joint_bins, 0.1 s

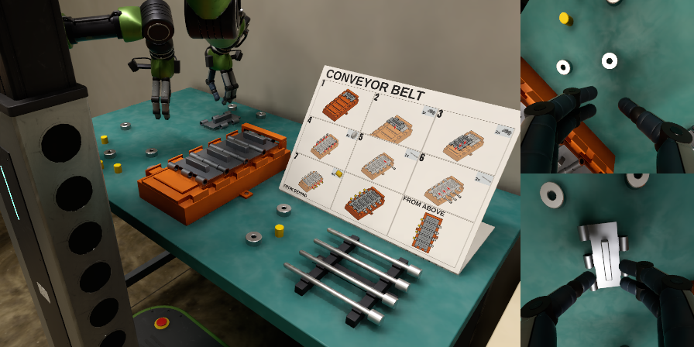R joints -39 26 57 32 -60 120, 498 171 924, -1 -5 -100, -4 -100 5, 28, tips 0 -23 145, 12 22 147, -12 22 147. L joints -35 -28 122 -30 -90 -104, 258 137 958, -17 -7 -98, 72 67 -17, 24, tips 0 22 146, 12 -20 147, -12 -20 146. Torso joints 812. Base. Camera -366 -756 1379, 65 58 -50, 67 -75 0

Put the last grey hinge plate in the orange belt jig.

128 129 121 130 133 124 56 128 128 128 128 128 128 128 128 128 128 128 128 128 128 128 48 128 128 128 128 128 128 128 128 128 128 128 128 128
